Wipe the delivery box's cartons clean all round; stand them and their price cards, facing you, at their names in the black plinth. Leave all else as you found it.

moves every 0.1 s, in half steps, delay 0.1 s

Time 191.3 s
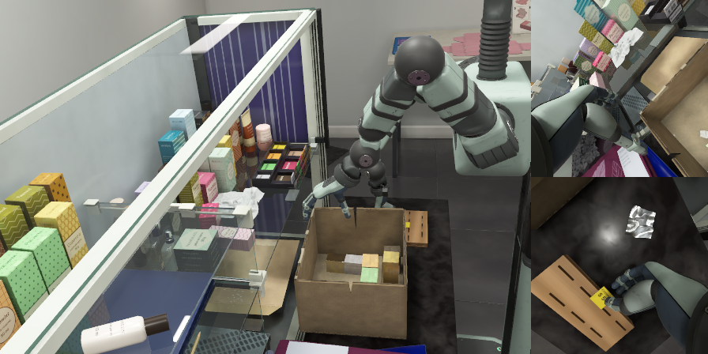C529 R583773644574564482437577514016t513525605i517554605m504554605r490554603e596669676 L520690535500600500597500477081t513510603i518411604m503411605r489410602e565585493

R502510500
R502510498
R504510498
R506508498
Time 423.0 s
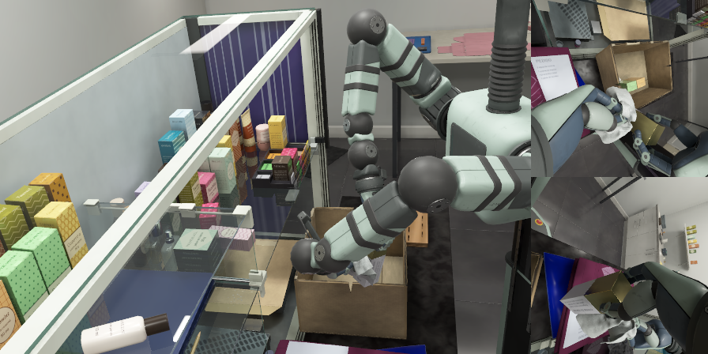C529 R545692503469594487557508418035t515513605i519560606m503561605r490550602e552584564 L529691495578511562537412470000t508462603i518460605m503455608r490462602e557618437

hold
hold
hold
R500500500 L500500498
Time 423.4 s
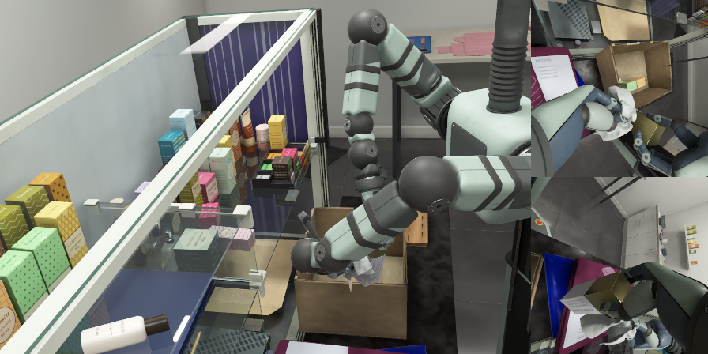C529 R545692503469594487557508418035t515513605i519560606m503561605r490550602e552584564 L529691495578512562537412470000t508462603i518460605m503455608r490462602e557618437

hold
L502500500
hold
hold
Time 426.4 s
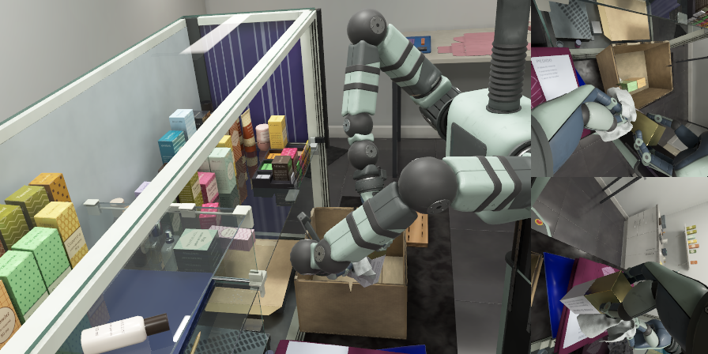C529 R544692503469594487557508418035t515513605i519560606m503561605r490550602e552584563 L529691495578512562537412470000t508462603i518460605m503455608r490462602e556619436

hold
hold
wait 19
R499496512 L505502490
R496494526502502498500 L508506475500498500500
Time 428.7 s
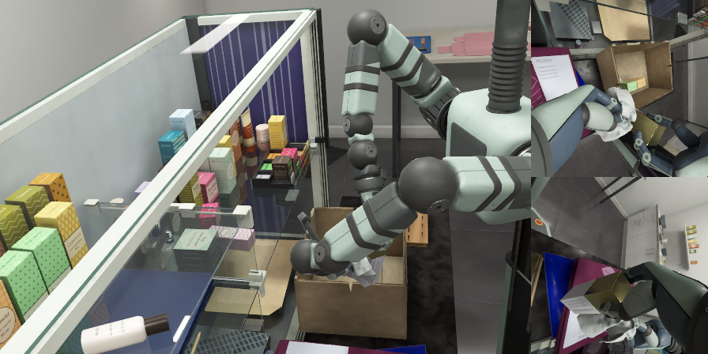C529 R544692504469594487557508418035t515513605i519560606m503561605r490550602e552584564 L529692494578512562537412470000t508462603i518460605m503455608r490462602e557619436

R493494545508510495500 L513510455498496498500
R488498561515520491500 L515514437496494496500
R485506571525534484500 L513512427491484491500
R480512578535546479500 L510508421487472483500
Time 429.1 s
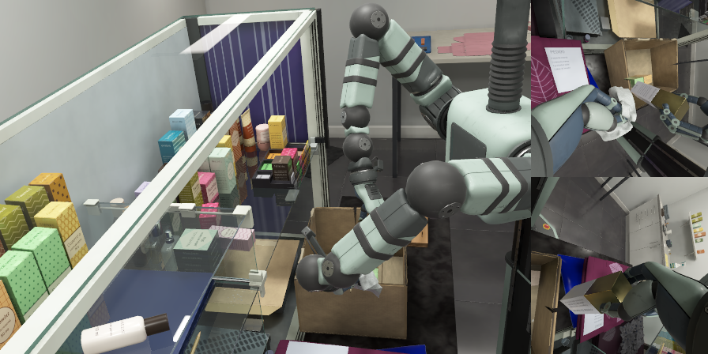C529 R541692517476597503544514411035t515513605i519560606m503561605r490550602e555582570 L531694481574511567535409476000t508462603i518460605m503455608r490462602e560618430

R478518578540556477500 L504502423480458471500
R475522576544566477500 L501494428473444464500
R477516572545570479500 L503490432469436458500
R477508570545572483500 L507488437469434454500
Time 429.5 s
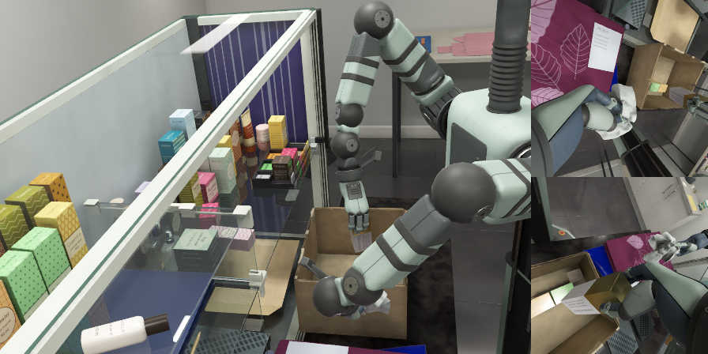C529 R537696535504592539504539408035t515513605i519560606m503561605r490550602e556581565 L530694466544510589513401505000t508462603i518460605m503455608r490462602e569613420

R479502568543574489500 L516490439470434452500
R479496566542576495500 L524490440474434452500e544470477
R478490562542576499500 L530490444477436454500
R478486560540576503500 L534492447477438454500
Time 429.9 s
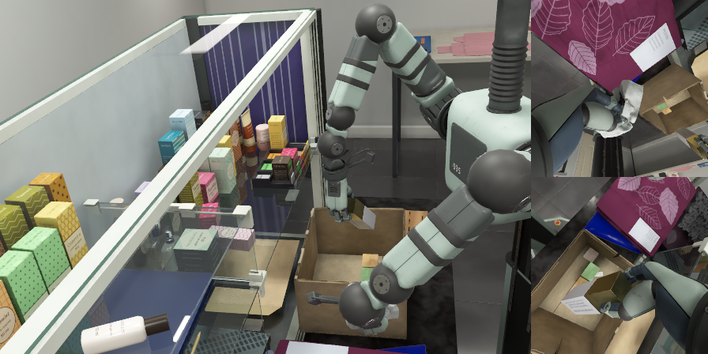C529 R533695550538575555460567437035t515513605i519560606m503561605r490550602e556582559 L533692452501522598469407521000t508462603i518460605m503455608r490462602e580605414

R478482554539576509500 L535494457481448459500
R478478550539576513500 L528496470488462469500
R479474548537576517500 L517498483493476480500
R479472546538576521500 L509498491495488490500
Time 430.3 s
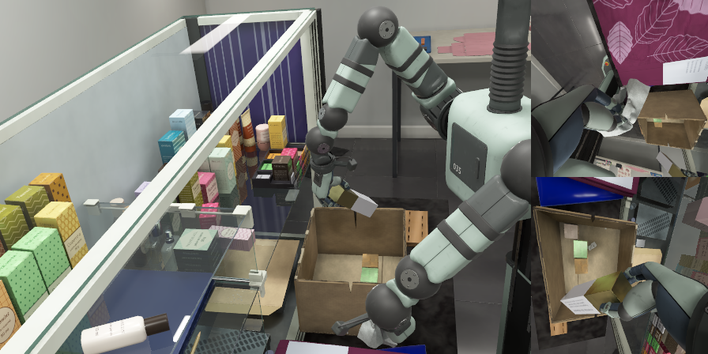C529 R529690561562564545431572492035t515513605i519560606m503561605r490550602e556582554 L538692444478535591442420516000t508462603i518461605m503455608r490462602e587602411

R479470542536574523500
R479468540534574528500
R481464538534574532500
R480462534535572534500
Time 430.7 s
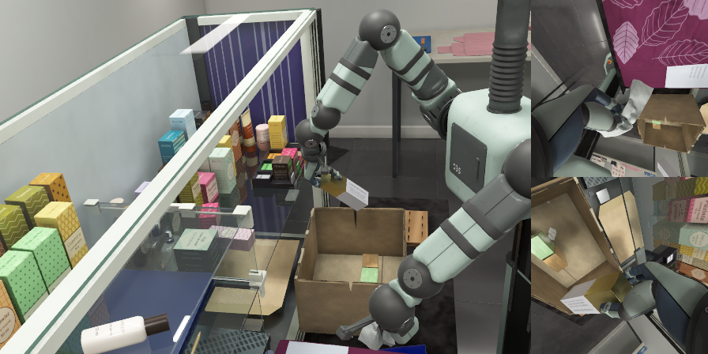C529 R524683569569568524431551551035t515513605i519560606m503561605r490550602e557583550 L538692444477536591440421516000t508462603i518461605m503455608r490462602e587602411

R482460529535570538500
R484460527535568540500
R486458525533568542500
R486456525533566544500
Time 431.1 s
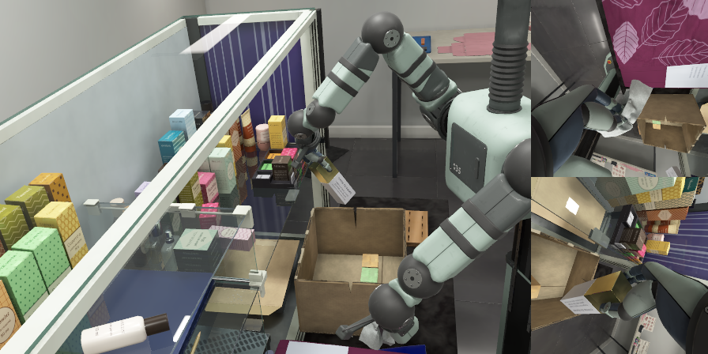C529 R519675574555583510460515591035t515513605i519560606m503561605r490550602e558584546 L538692444477536591440421516000t508462603i518461605m503455608r490462602e587602411

R486454523533564546500
R485456519531562546500
R475460518527554540500
R459470521522542532500
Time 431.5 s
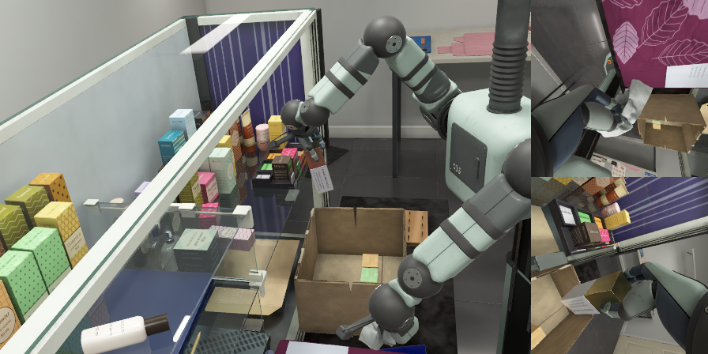C529 R514666578529595512506486599035t515513605i519560606m503561605r490550602e557586542 L538692444477536591440421516000t508462603i518461605m503455608r490462602e587602411

R439480522516528523500
R424490524509516511500
R412496525504508506500
R410500525
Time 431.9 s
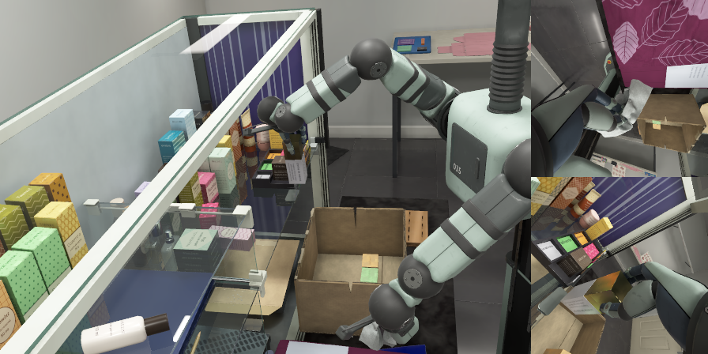C529 R497663583520597516524479595035t515513605i519560606m503561605r490550602e546600537 L538692444477536591440421516000t508462603i518461605m503455608r490462602e587602411

R415500522
R425500521
R441500522498498500500
R458500527496498502500
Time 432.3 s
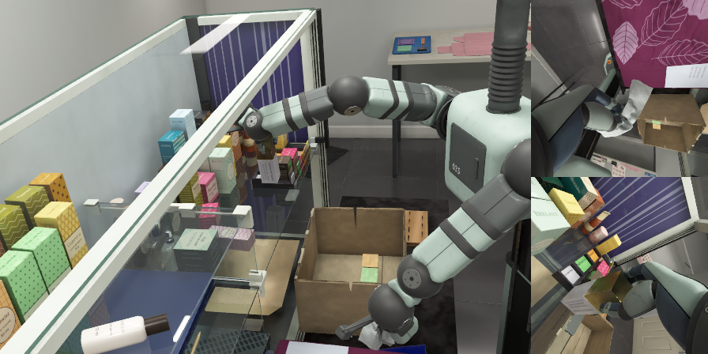C529 R479664587521597516523480595035t515513605i519560606m503561605r490550602e535618540 L538692444477536591440421516000t508462603i518461605m503455608r490462602e588602411

R476500534
R491500537499500508500 L504498502
R505498540501500512500
R517498541503500516500
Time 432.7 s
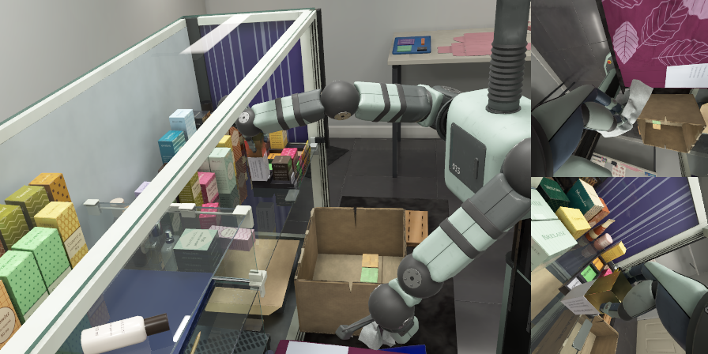C529 R476664595516598515524482595035t514513605i519560606m503561605r490550602e533617546 L538692444477536591440421516000t508462603i518461605m503455608r490462602e588601411

R523500538505500516500
R523500534505500514500
R518502527505500510500
R511506519
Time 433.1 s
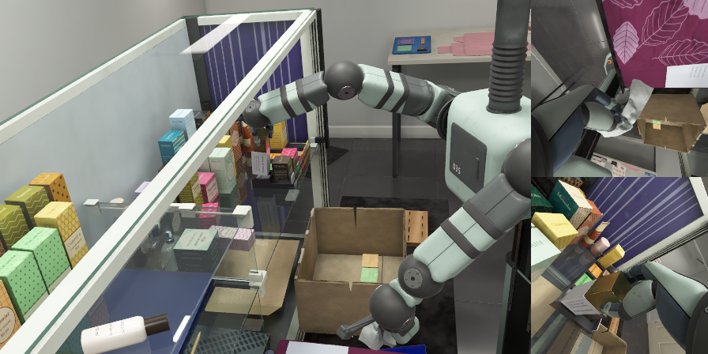C529 R479664602506598519526481595035t514513605i519560606m503561605r490550602e536607550 L538692444477536591440421516000t508462603i518461605m503455608r490462602e588602411

R505508510500500502500
R504506504
R504502502
hold
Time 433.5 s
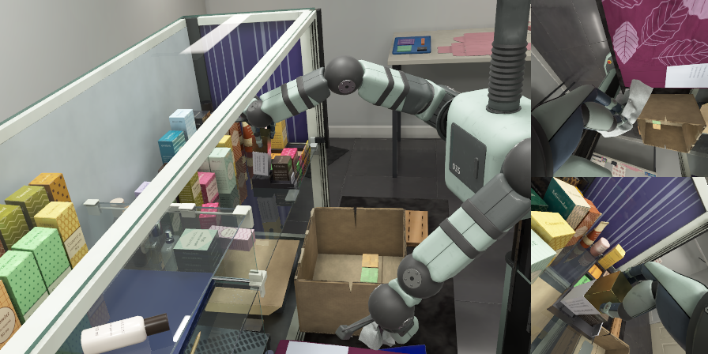C529 R480666603505598519526481595035t514513605i519560606m503561605r490550602e536607551 L538692444477536591440421516000t508462603i518461605m503455608r490462602e588602411

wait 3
R504498504
hold
hold
R504500502
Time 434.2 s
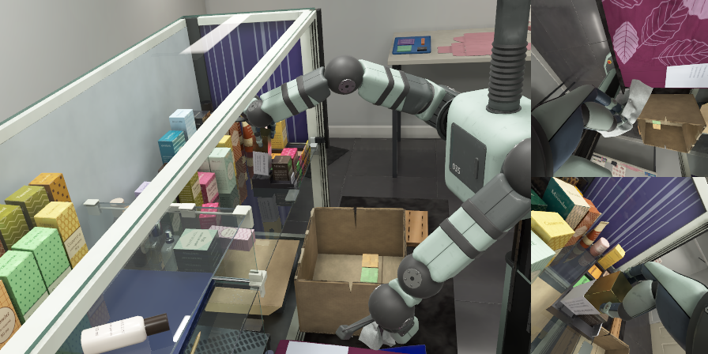C529 R480666603505598519526481595035t514513605i519560606m503561605r490550602e536606551 L538692444477536591440421516000t508462603i518461605m503455608r490462602e588602411

Rt503535489i498479494
hold
R504500502
R504504502500500502500
R506506502
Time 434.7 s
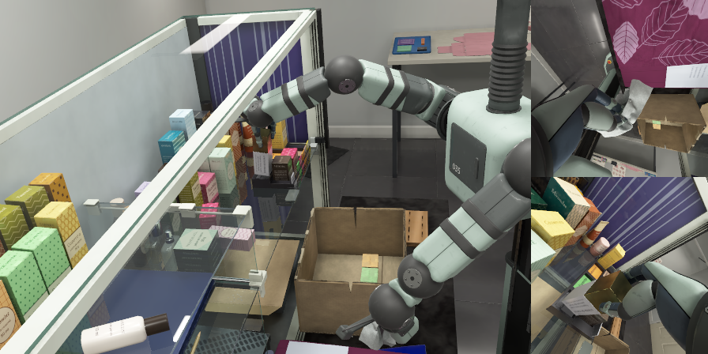C529 R480666603504598519526481595035t516513605i517561606m502561605r490549601e536606552 L538692444477536591440421516000t508462603i518461605m503455608r490462602e588602411

R506508502502500502500
R506508500502500504500
R506508498t500535489i500478493m501488497
R506510496
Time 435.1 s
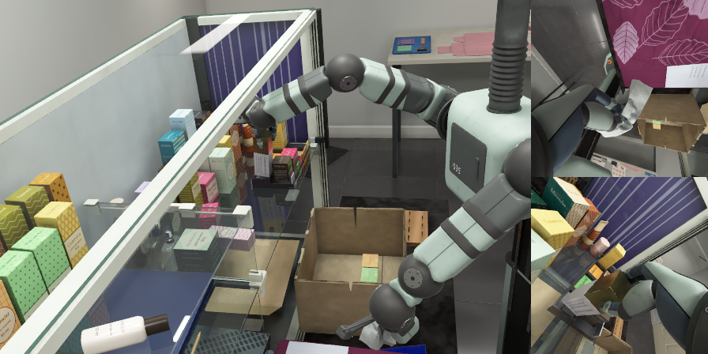C529 R481667603502598520526480594035t516513605i517561606m502561605r490549601e537605552 L538692443477536591441421516000t508462603i518461605m503455608r490462602e588602411

R506510494
R498500506
hold
R500502506
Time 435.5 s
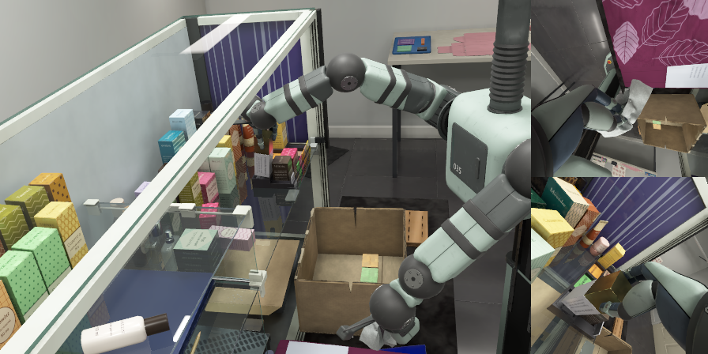C529 R480667603503598520526480594035t515513605i518561606m503561606r490550602e536606552 L538692443477536591440421516000t508462603i518461605m503455608r490462602e587602411

hold
hold
hold
hold
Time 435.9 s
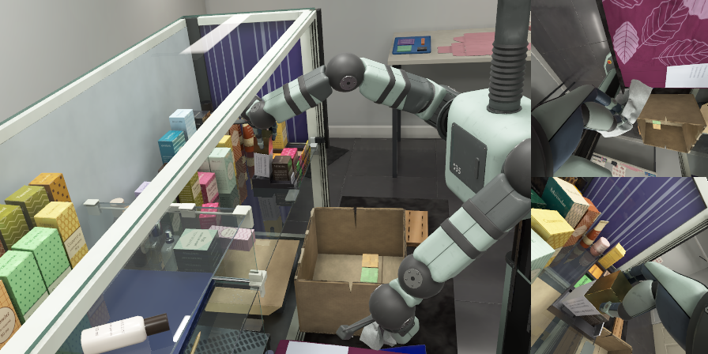C529 R481667603503598520526480594035t515513605i518561606m503561606r490550602e537605552 L538692443477536591440421516000t508462603i518461605m503455608r490462602e588602411

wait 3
R502498502
R502494504
R499494508496500498500
R497496510492500495500t500534489m501487496r499500500
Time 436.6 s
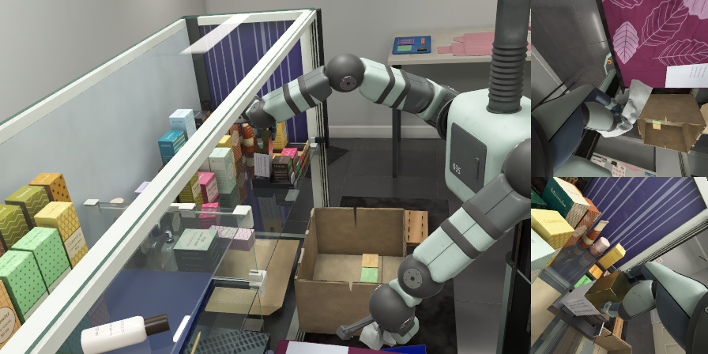C529 R480667603503598519526481595035t515513605i518561606m503561606r490550602e536605552 L538692444477536591440421516000t508462603i518461605m503455608r490462602e588602411

R495502514487500491500
R493504517487500491500
R493506517487500491500
R495506514485498491500
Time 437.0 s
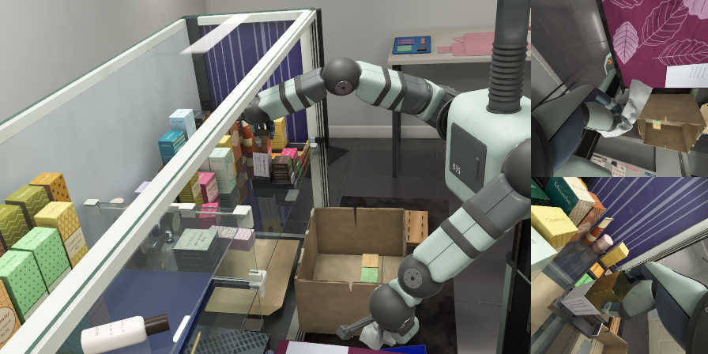C529 R478667606509599510525488596035t514513605i518561606m503561606r489550602e533610555 L538692444477536591440421516000t508462603i518461605m503455608r490462602e588602411

R497504510489498493500
R499502508494500494500
R500502504496500498500
hold
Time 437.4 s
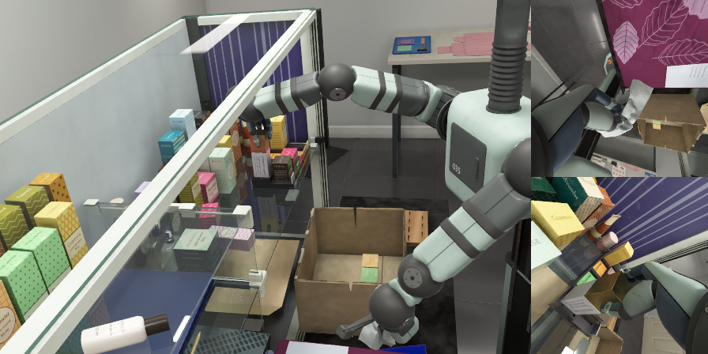C529 R477668608515599504524493597035t514513605i518561606m503561606r489550602e532613558 L538692444477536591440421516000t508462603i518461605m503455608r490462602e588602411

hold
hold
hold
R504502502
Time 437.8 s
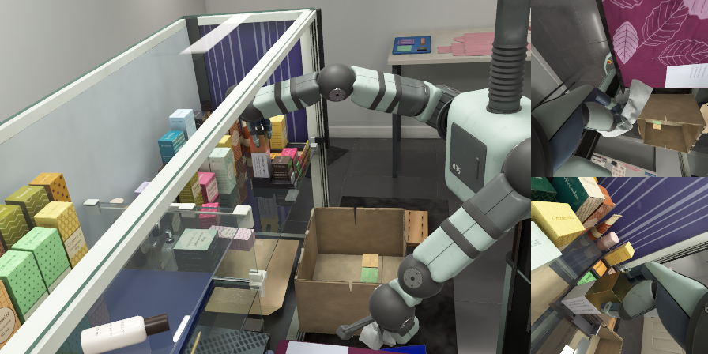C529 R477668608514599503524493597035t514513605i518561606m503561606r489550602e532613558 L538692444477536591440421516000t508462603i518461605m503455608r490462602e588602411

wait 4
R504500502
hold
R504498500
R500496500
R500498502
hold
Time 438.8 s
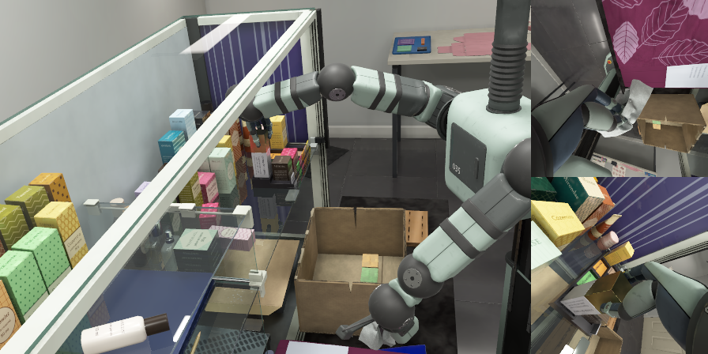C529 R477668607514599503524494597035t514513605i518561606m503561606r489550602e532613558 L538692444477536591440421516000t508462603i518461605m503455608r490462602e588602411

R504502502
R504502502
R504502502
R504502502
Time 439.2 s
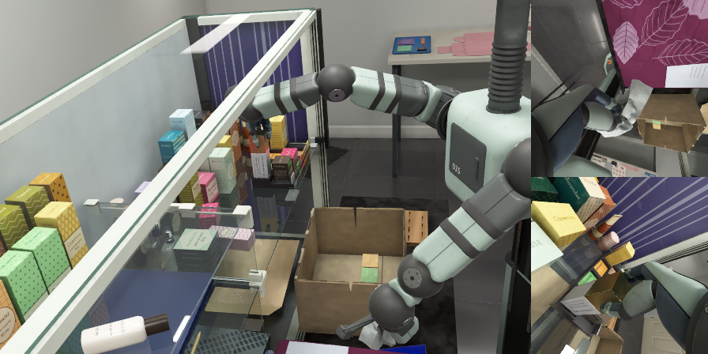C529 R477668608514599503524494597035t514513605i518561606m503561606r488550602e532613558 L538692444477536591440421516000t508462603i518461605m503455608r490462602e588602411

R504504502
R504504502
R504502502498500500500
R504502502
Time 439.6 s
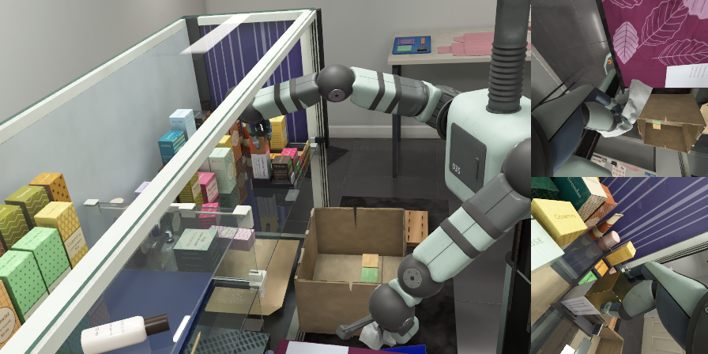C529 R477669608514599503524494597035t514513605i518561606m503561606r489550602e531613558 L538692444477536591440421516000t508462603i518461605m503455608r490462602e588602411

R504502502498500502500
R504502502
R504502502498500500500
R504502500498500500500
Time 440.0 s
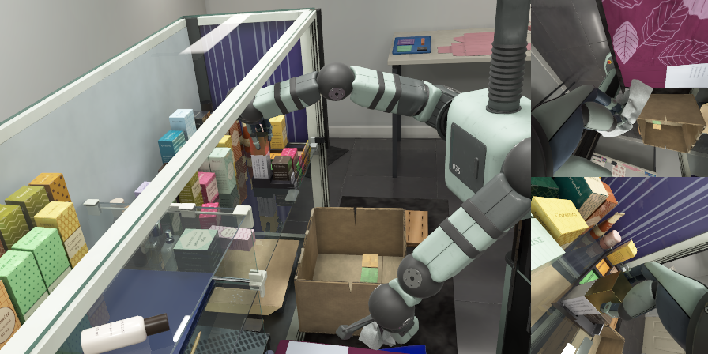C529 R477670608514599502524495597035t514513605i518561606m503561606r489550602e532613559 L538692444477536591440421516000t508462603i518461605m503455608r490462602e588602411

R502502500
R502502502498500502500
R504504502
R506504502498502500500
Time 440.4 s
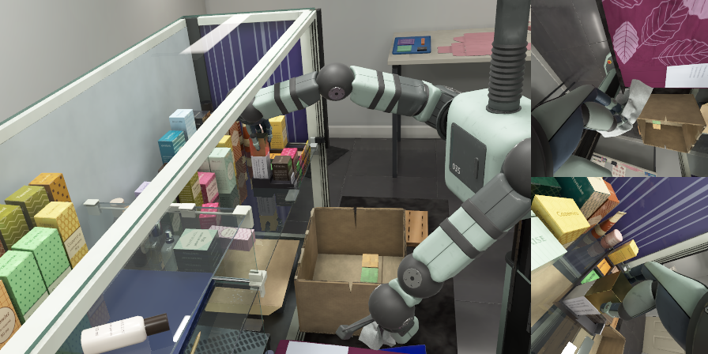C529 R477671608513599500524497597035t514513605i518561606m503561606r489550602e532612560 L538692444477536591440421516000t508462603i518461605m503455608r490462602e588602411

R504504502
R502506502t502534489m500487495r501500500
hold
R504504502
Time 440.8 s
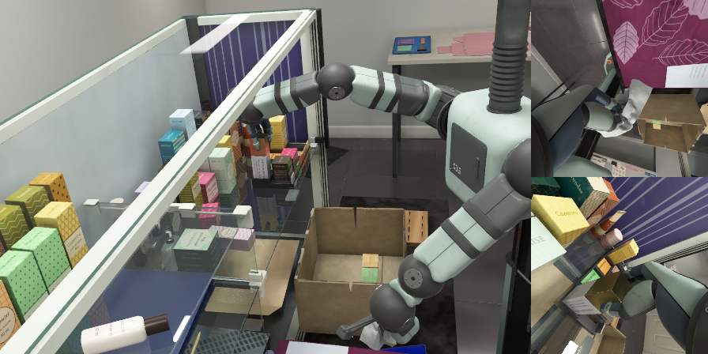C529 R477671608513599500525497597035t514513605i518561606m503561606r489550602e531613560 L538692444477536591440421516000t508462603i518461605m503455608r490462602e588602411

hold
hold
R504500502500500500500
hold
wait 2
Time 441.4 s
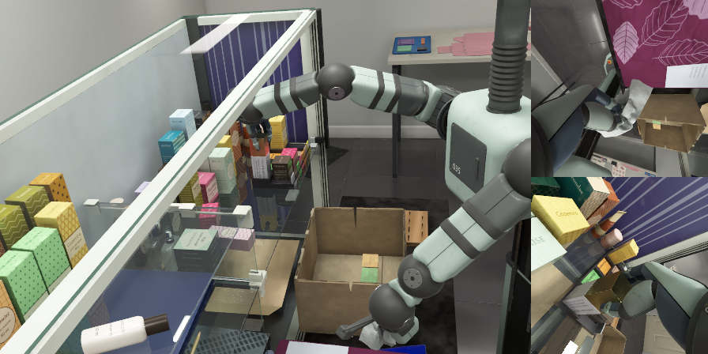C529 R477671608513599500525497597035t514513605i518561606m502561605r489550602e531613560 L538692444477536591440421516000t508462603i518461605m503455608r490462602e588602411

R504500502
hold
Rt501527494i500484496m500491498
Rt500509499i500494499m500497499
Rt500499500i500501500m500501500
Rr500501500
Ri500501500m500501500r500502500
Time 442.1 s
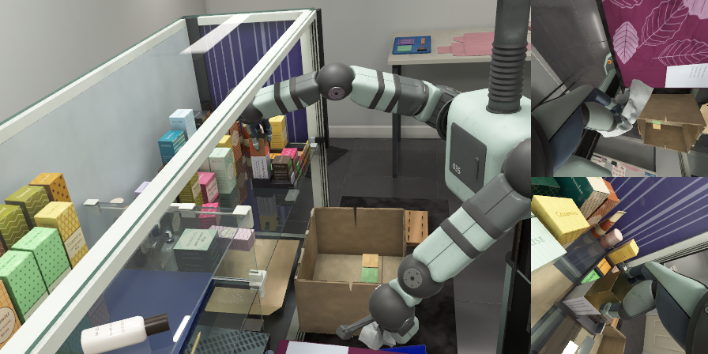C529 R477671608513599500525497597039t514510605i518562606m502562606r489550602e531613560 L538692444477536591440421516000t508462603i518461605m503455608r490462602e588602411

Rt500501500i500501500
Rt500498500i500503500m500503500r500504500
Rt499496499i500507499m500507499r500509500
Rt499494499i500509499m501509499r500515500
Rt499494500i500509500m501510500r500517501
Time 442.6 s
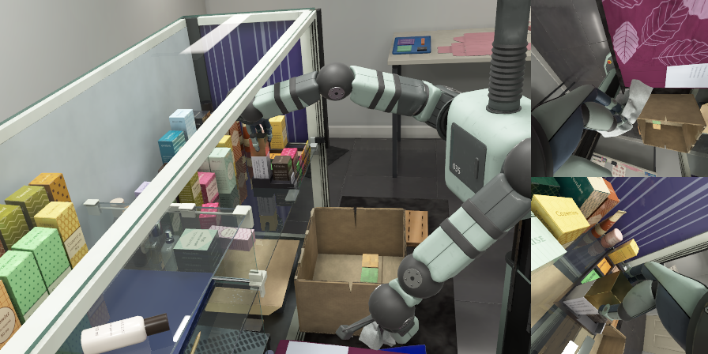C529 R477671608513599500525497597047t514508604i518567606m502568605r489557602e531613560 L538692444477536591440421516000t508462603i518461605m503455608r490462602e588602411

Ri500507500r500514501
Rt499498500r500510500
Rm500501500
R512500499
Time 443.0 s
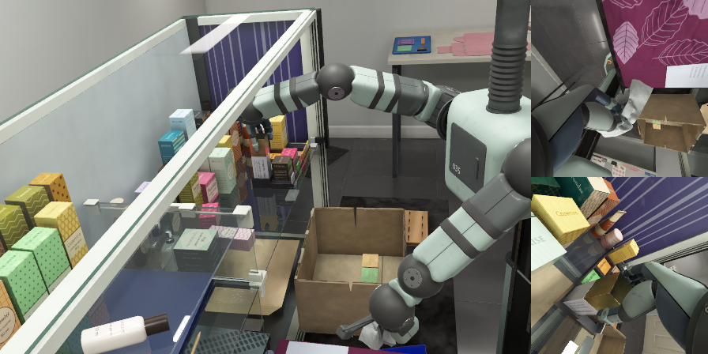C529 R477671608513599500525497597060t513503604i518575605m503576605r489574602e531613560 L538692444477536591440421516000t508462603i518461605m503455608r490462602e588602411

R526502496
R546502493
R567506487
R587510480
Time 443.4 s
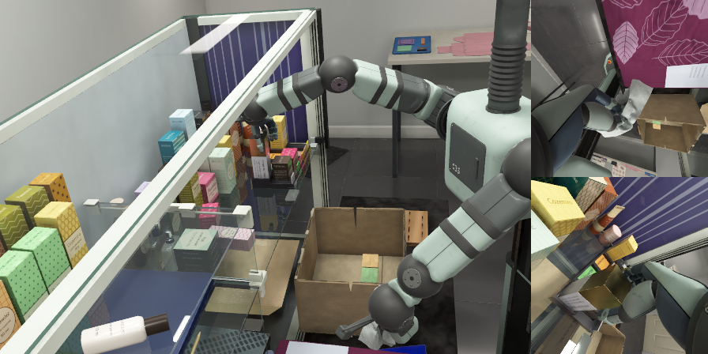C529 R484672606513599500525497597060t513503604i518576605m503576605r489575602e537602561 L538692444477536591440421516000t508462603i518461605m503455608r490462602e588601411

R598514475
R602516472
R598516469498498498500
R581516460498490498500
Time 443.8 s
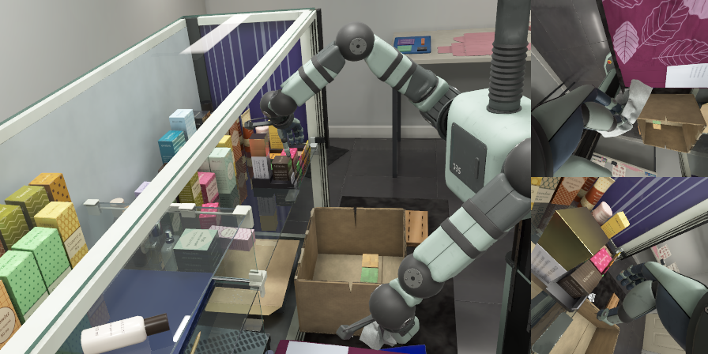C529 R505675600512599500524497597060t513503604i518576605m503576605r489575602e549587567 L538692444477536591440421516000t508462603i518461605m503455608r490462602e588602411

R557518452498478500500
R526518438496462500500
R499516426496446500500
R480516415496434500500
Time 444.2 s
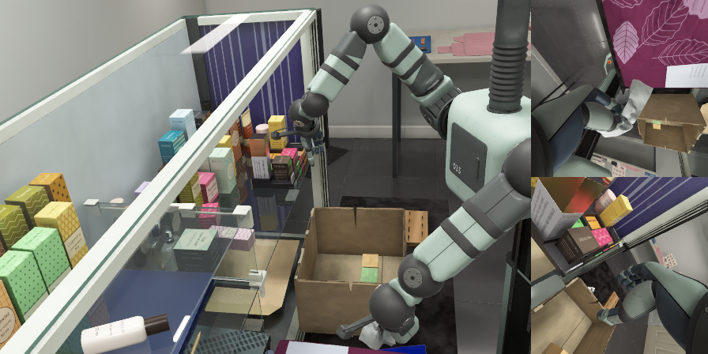C529 R514679588512599501501499600060t513503604i518576605m503576605r489575602e555582565 L538692444477536591440421516000t508462603i518461605m503455608r490462602e587602411

R469518408494428500500
R471518404494428500500
R481518401494430500500
R489516401494432502500
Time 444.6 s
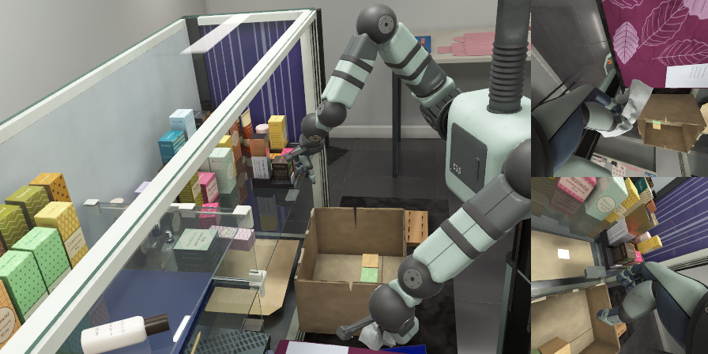C529 R507683567511599504449502586060t513503604i518576605m503576605r489575602e557581556 L538692443477536591440421516000t508462603i518461605m503455608r490462602e587602411

R497516400494434502500
R505516399494436502500
R513516401494440502500
R521516402494442502500
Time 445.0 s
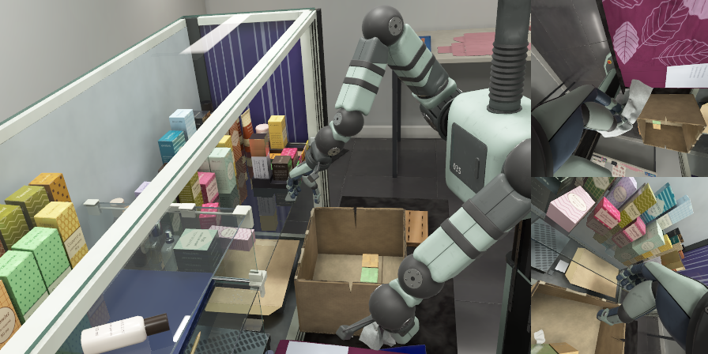C529 R507687544507600505414504550060t513503604i518576605m503576605r489575602e559581550 L538692443477536591440421516000t508462603i518461605m503455608r490462602e587602411

R529516406494442504500
R537516407494444504500
R541514409494448502500
R538512419494454502500
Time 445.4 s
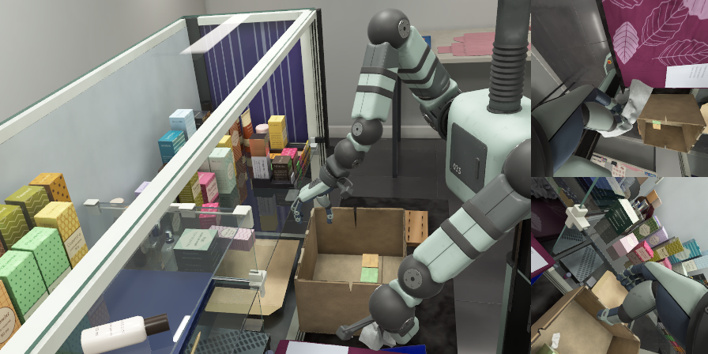C529 R513690522503600504400502508060t513503604i518576605m503576605r489575602e561582543 L538692443477536591440421516000t508462603i518461605m503455608r490462602e587602411

R533510431494460502500e486512495
R525508452494470502500e473514508
R514506473496482500500e480512507
R507502489498492500500e492506501
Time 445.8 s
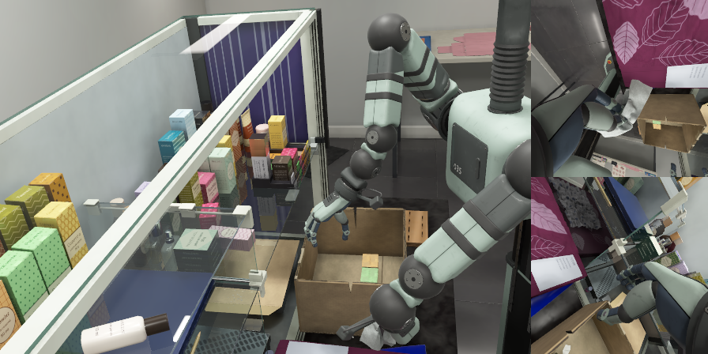C529 R519693508500600501402500481060t513503604i518576605m503576605r489575602e558584543 L538692443477536591440421516000t508462603i518461605m503455608r490462602e587602411

hold
hold
hold
hold
